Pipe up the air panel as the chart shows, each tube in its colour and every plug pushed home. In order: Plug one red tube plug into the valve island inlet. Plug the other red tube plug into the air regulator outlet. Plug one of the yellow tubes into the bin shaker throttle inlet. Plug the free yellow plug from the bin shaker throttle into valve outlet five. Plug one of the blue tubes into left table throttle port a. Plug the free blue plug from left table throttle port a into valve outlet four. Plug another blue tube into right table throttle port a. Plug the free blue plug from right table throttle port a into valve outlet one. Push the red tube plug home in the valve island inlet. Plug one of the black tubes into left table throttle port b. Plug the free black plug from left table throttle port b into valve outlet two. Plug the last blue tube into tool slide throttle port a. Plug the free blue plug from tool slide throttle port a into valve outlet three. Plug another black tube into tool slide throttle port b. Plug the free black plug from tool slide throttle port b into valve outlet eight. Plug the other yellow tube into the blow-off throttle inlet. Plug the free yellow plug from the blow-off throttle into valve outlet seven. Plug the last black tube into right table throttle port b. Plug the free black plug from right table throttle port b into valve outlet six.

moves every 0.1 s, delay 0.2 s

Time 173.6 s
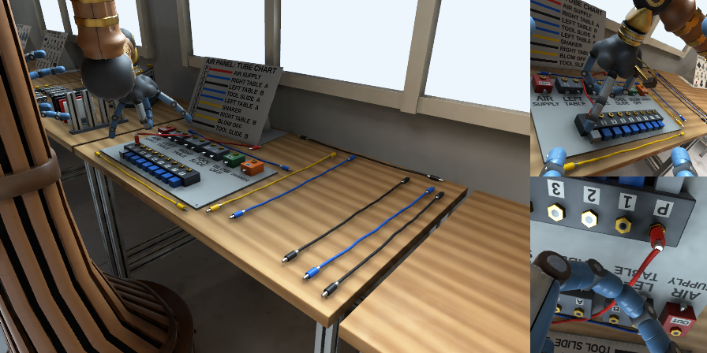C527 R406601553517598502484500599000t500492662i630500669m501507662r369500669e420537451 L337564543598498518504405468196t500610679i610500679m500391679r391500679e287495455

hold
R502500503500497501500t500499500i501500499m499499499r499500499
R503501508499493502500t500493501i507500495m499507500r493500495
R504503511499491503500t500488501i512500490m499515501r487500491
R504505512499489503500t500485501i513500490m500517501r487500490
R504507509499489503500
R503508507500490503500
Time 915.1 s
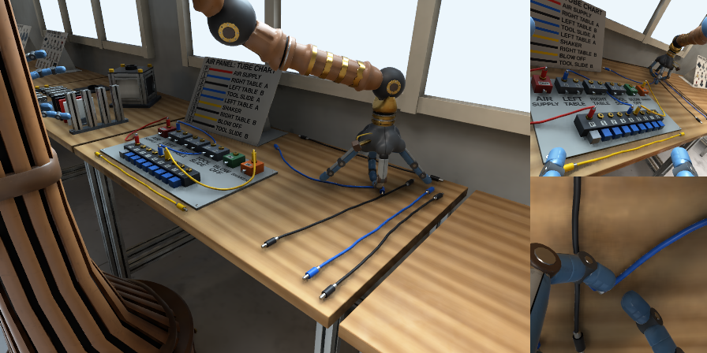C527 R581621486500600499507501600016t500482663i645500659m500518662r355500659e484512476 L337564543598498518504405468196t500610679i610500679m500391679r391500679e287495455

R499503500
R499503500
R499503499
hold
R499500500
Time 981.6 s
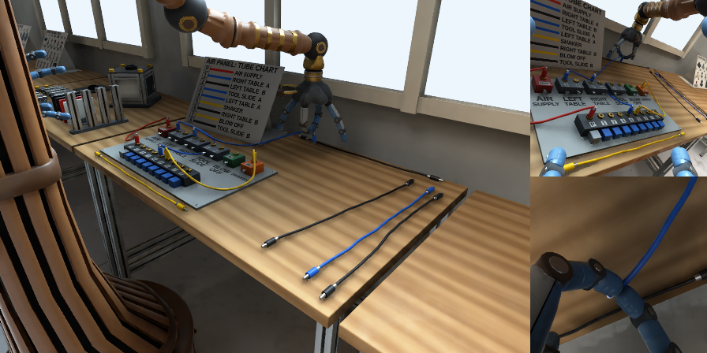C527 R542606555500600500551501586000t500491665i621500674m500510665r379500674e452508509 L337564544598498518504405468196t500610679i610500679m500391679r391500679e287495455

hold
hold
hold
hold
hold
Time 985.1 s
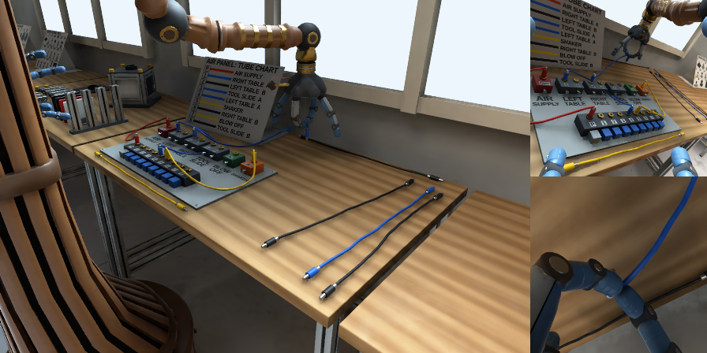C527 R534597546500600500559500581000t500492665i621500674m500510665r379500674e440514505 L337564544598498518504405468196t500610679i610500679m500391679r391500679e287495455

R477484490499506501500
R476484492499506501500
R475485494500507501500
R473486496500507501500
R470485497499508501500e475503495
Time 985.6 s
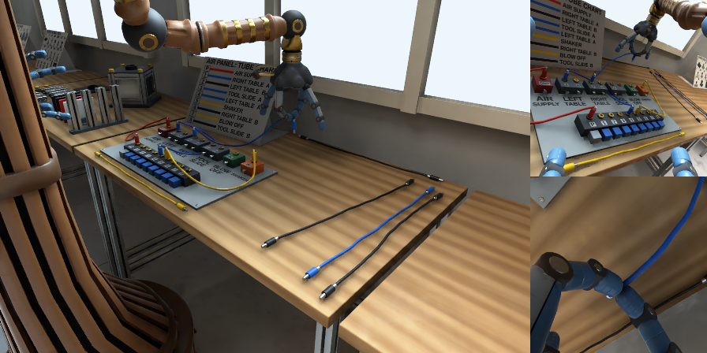C527 R522589541500600500568500574000t500492665i621500674m500510665r379500674e427519501 L337564544598498518504405468196t500610679i610500679m500391679r391500679e287495455

R467485497499508501500
R465486498500508501500
R464487499500508501500
R463488499499508501500e472499494
R463488499499508501500
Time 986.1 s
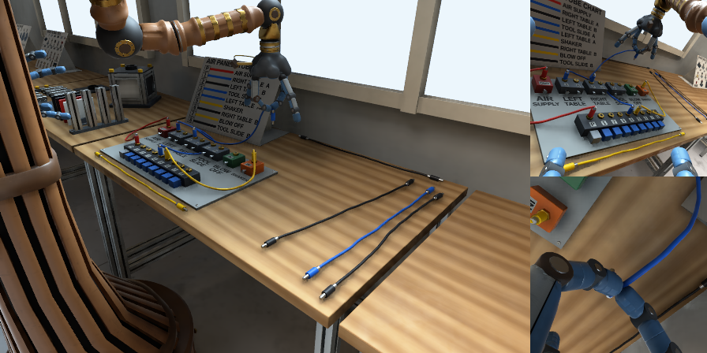C527 R505581540501600501578499563000t500492665i621500674m500510665r379500674e413522495 L337564544598498518504405468196t500610679i610500679m500391679r391500679e287495455

R464489500499508501500
R464491500499508502500
R465492501500508502500
R467493502500507501500
R468494506499506501500e471488503
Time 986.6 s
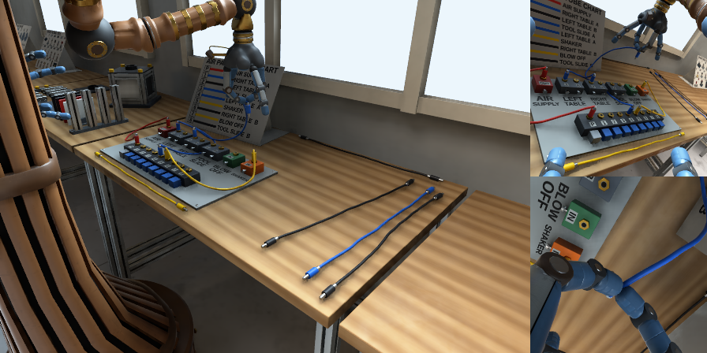C527 R485575541500600501586500550000t500492665i621500674m500510665r379500674e398522490 L337564544598498518504405468196t500610679i610500679m500391679r391500679e287495455

R468495510499506501500e465477516
R468496512499506501500e460469524
R468496514499506501500e464471518
R469496515499506500500
R470496514499506500500
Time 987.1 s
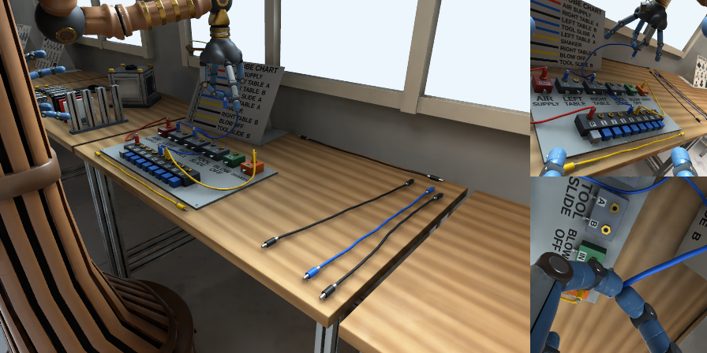C527 R467572546499600501592500540000t500492665i621500674m500510665r379500675e380513494 L337564544598498518504405468196t500610679i610500679m500391679r391500679e287495455

R470497513500506500500
R469498513500505500500
R469499510500505500500
R472499508500505500500
R484499504500503500500
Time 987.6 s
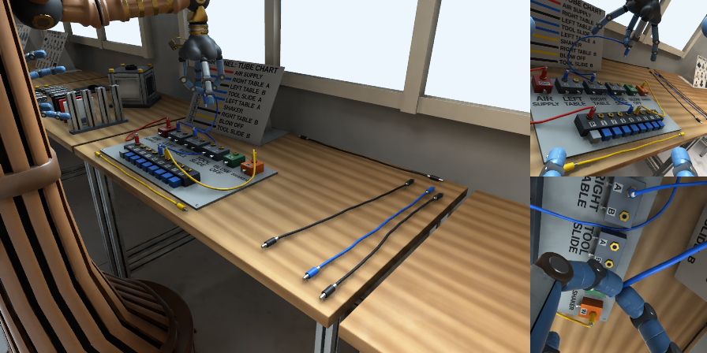C527 R451571554500600500596500529000t500492665i621500674m500510665r379500675e367504495 L337564543598498518504405468196t500610679i610500679m500391679r391500679e287495455

R495499501500501501500
hold
hold
hold
hold
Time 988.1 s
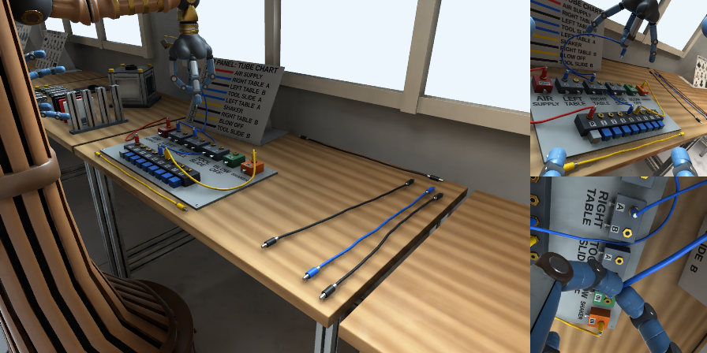C527 R445571556499600500597501525000t500492665i621500674m500510665r379500675e362502494 L337564543598498518504405468196t500610679i610500679m500391679r391500679e287495455

R501500499
hold
hold
hold
hold
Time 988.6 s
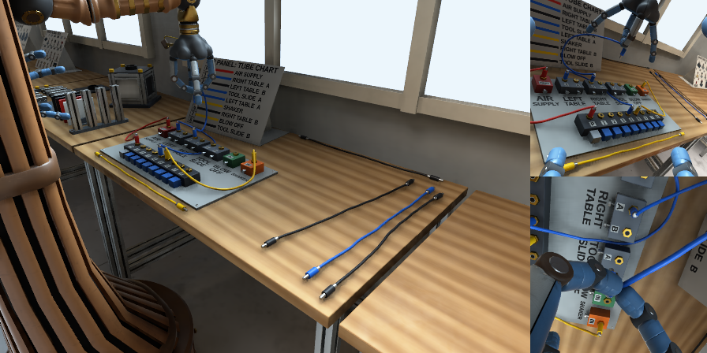C527 R445571556499600500597501525000t500492665i621500674m500510665r379500675e362502494 L337564544598498518504405468196t500610679i610500679m500391679r391500679e287495455

hold
hold
Re502505496
R501500500e508514489
Re513520484
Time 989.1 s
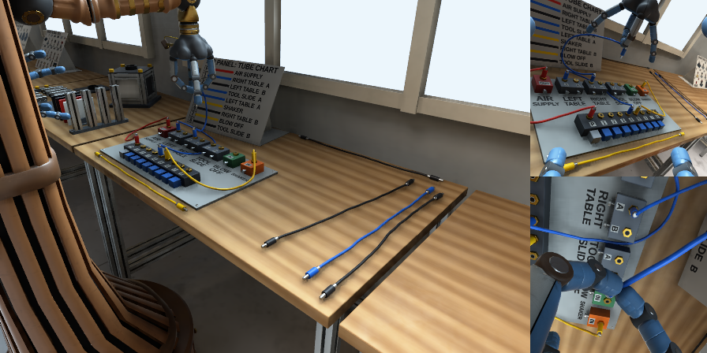C527 R445571556499600500597501525000t500492665i621500674m500510665r379500675e362502494 L337564544598498518504405468196t500610679i610500679m500391679r391500679e287495455

Re516522483
Re519524481
Re519522482
Re519519484
Re519518485
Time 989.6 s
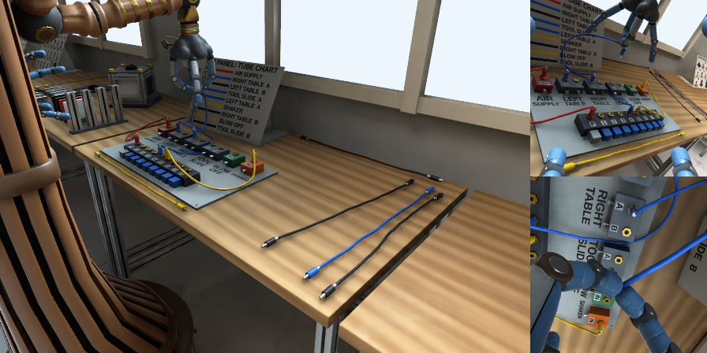C527 R445571556500600500597500525000t500492665i621500674m500510665r379500675e369512486 L337564543598498518504405468196t500610679i610500679m500391679r391500679e287495455

Re520517485
Re521516486
Re521515486
Re521514487
Re522513488
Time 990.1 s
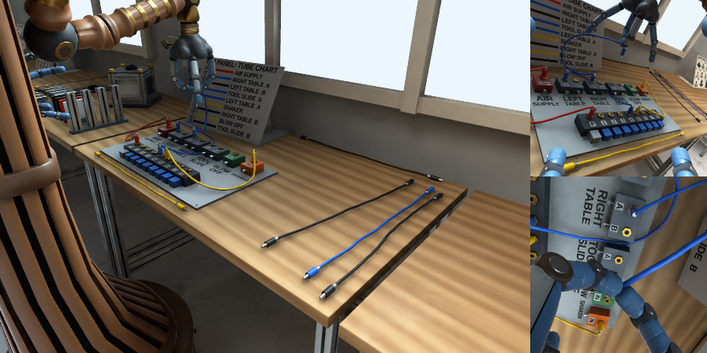C527 R445571556500600500597500525000t500492665i621500674m500510665r379500675e380521478 L337564543598498518504405468196t500610679i610500679m500391679r391500679e287495455

Re522512488
Re522511489
Re522510489
Re521509490
Re521508491
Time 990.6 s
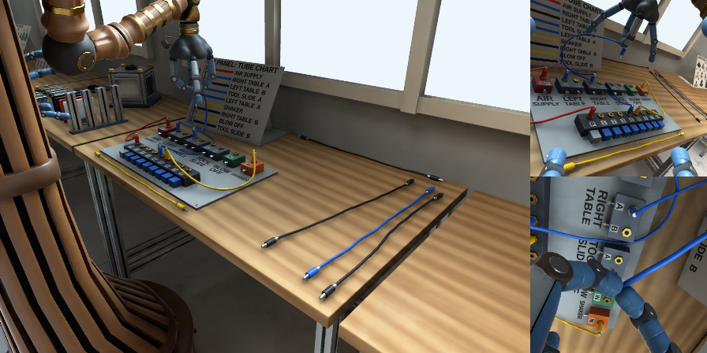C527 R445571556500600500597500525000t500492665i621500674m500510665r379500675e392528471 L337564543598498518504405468196t500610679i610500679m500391679r391500679e287495455

Re520507491
Re519506492
Re518505493
Re517505494
Re516504494
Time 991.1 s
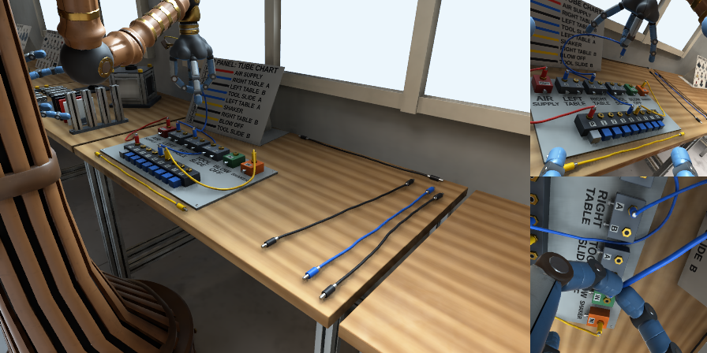C527 R445571556500600500597500525000t500492665i621500674m500510665r379500675e403532467 L337564544598498518504405468196t500610679i610500679m500391679r391500679e287495455

Re514503494
Re513503495
Re512503496
Re511502496
hold
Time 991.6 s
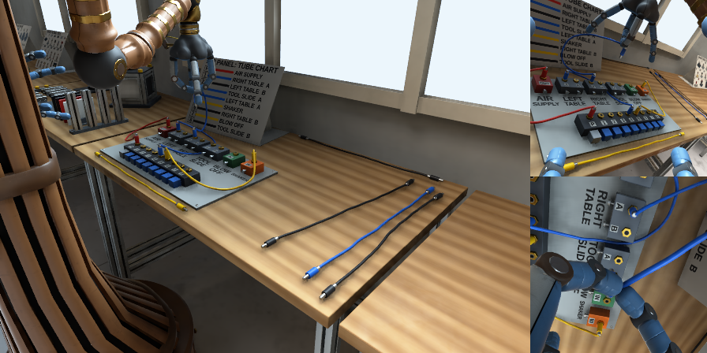C527 R445571556500600500597501525000t500492665i621500674m500510665r379500675e412534464 L337564544598498518504405468196t500610679i610500679m500391679r391500679e287495455

Re509501497
hold
Re510502496
hold
Re508501497
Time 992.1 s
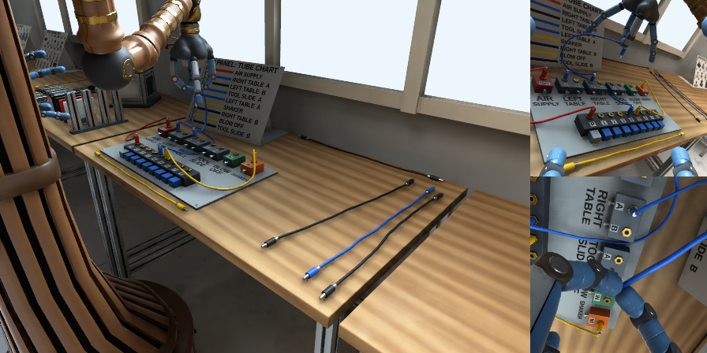C527 R445571556499600500597501525000t500492665i621500674m500510665r379500675e416535463 L337564544598498518504405468196t500610679i610500679m500391679r391500679e287495455

hold
Re506501498
hold
R493500499500501500500
R480500499501502500500
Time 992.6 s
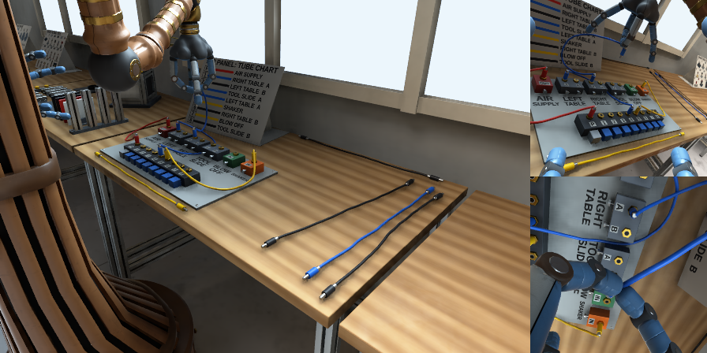C527 R445571556499600500597501525000t500492665i621500674m500510665r379500675e420535462 L337564544598498518504405468196t500610679i610500679m500391679r391500679e287495455

R472501499
R470502499500499500500
R470504499
R470506498
R471507497500499501500
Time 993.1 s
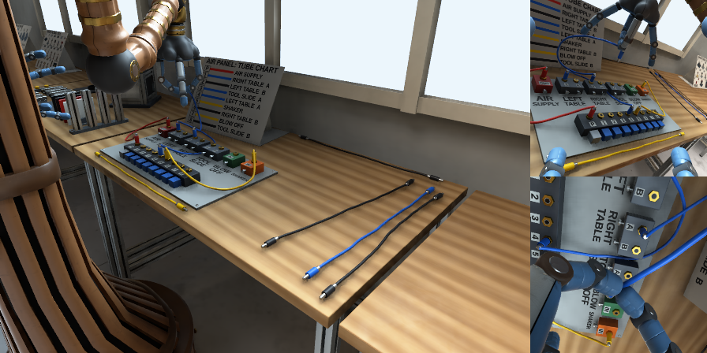C527 R433572556500600500597500525000t500491665i621500674m500510665r379500675e420536459 L337564543598498518504405468196t500610679i610500679m500391679r391500679e287495455

R473508497
R475509497500499500500
R477509497500499500500
R479509496500498501500
R480509495500496501500
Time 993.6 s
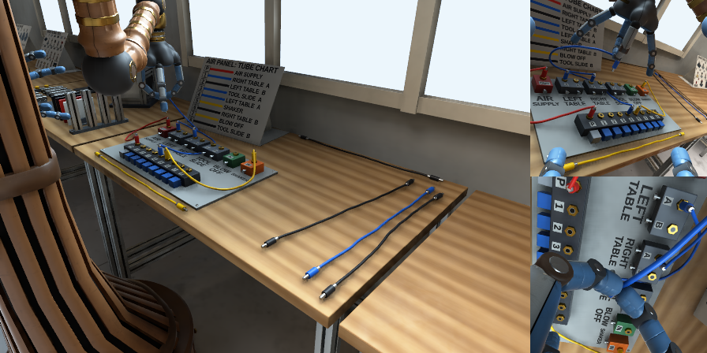C527 R417576555500600500597500526000t500491665i621500674m500510665r379500675e419536456 L337564543598498518504405468196t500610679i610500679m500391679r391500679e287495455

R481510494501495501500
R482510492501494501500
R482511490500494500500
R482511490500494500500
R484512490500494500500
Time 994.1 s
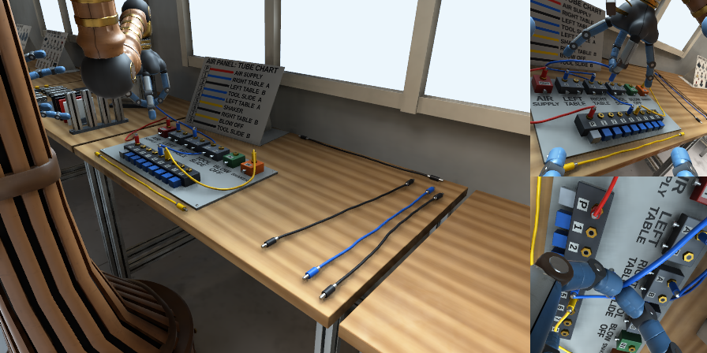C527 R406582552499600500594500534000t500491665i621500674m500510665r379500675e420537453 L337564543598498518504405468196t500610679i610500679m500391679r391500679e287495455

R486513490500494501500
R488513491500494501500
R491512492500494501500
R494511494500495500500
R497509496500496500500
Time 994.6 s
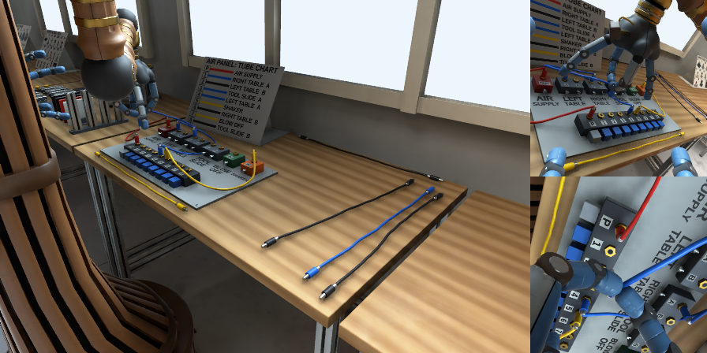C527 R398589547500600500590500544000t500491665i621500674m500510665r379500675e421537449 L337564543598498518504405468196t500610679i610500679m500391679r391500679e287495455

R499509498500497501500
R500510499500498501500
R500509500
R501508500
R501508499501499500500
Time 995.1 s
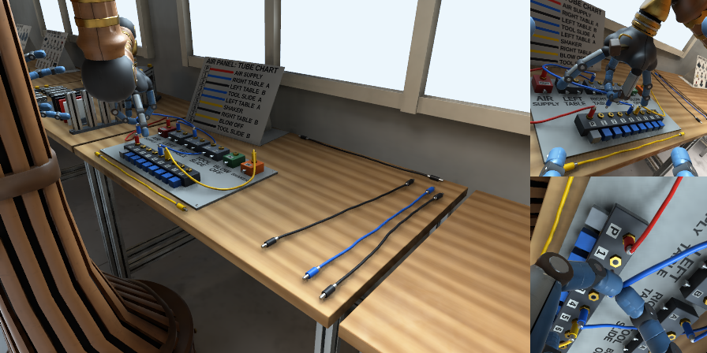C527 R396594546499600499587501550000t500491665i621500674m500510665r379500675e422537447 L337564543598498518504405468196t500610679i610500679m500391679r391500679e287495455

R501508499
R501507499
R502505499
hold
hold
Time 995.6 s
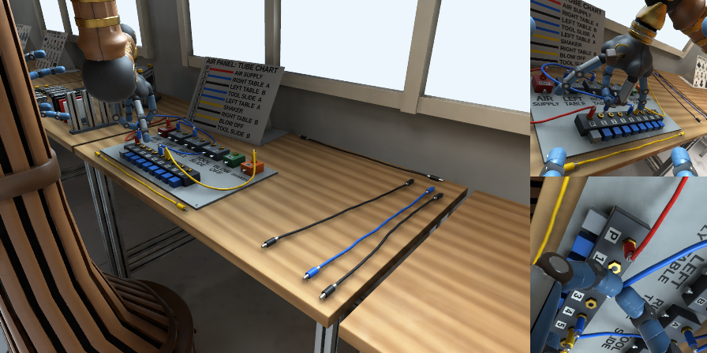C527 R396599546499600500586500551000t500491665i621500674m500510665r379500675e423537447 L337564543598498518504405468196t500610679i610500679m500391679r391500679e287495455

hold
hold
hold
hold
hold
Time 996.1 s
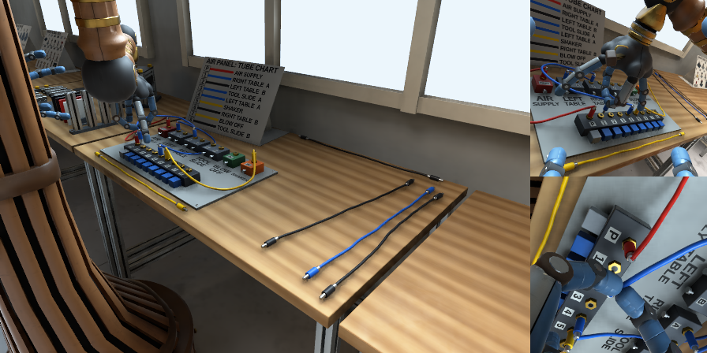C527 R396599546499600500586500551000t500492665i621500674m500509665r379500675e423537446 L337564543598498518504405468196t500610679i610500679m500391679r391500679e287495455

hold
hold
hold
hold
hold
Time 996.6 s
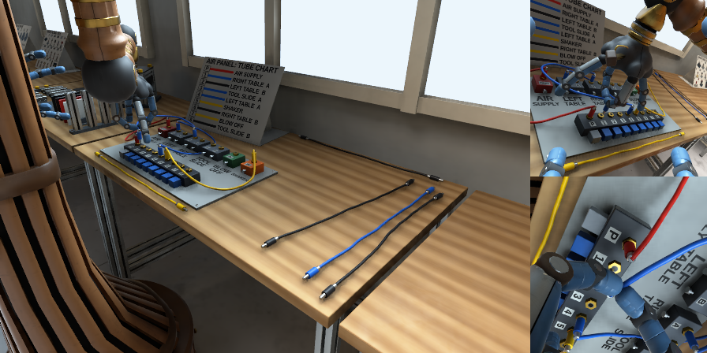C527 R396599546499600500586500551000t500492665i621500674m500509665r379500675e423537446 L337564543598498518504405468196t500610679i610500679m500391679r391500679e287495455

hold
hold
hold
hold
hold
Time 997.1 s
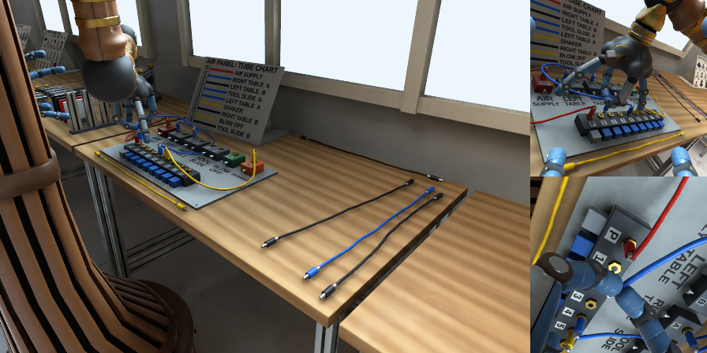C527 R396599546499600500586500551000t500492665i621500674m500509665r379500675e423537446 L337564543598498518504405468196t500610679i610500679m500391679r391500679e287495455

hold
hold
hold
hold
hold
